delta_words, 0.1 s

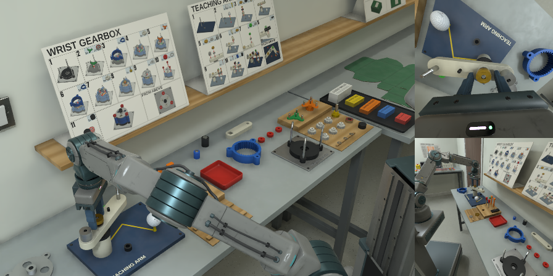R -300 852 943, 0 100 0, -14 0 -99, 47. Base. Camera 989, 0 54 84, 100 0 0

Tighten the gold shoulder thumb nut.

R right 0 ccw 31 close 2
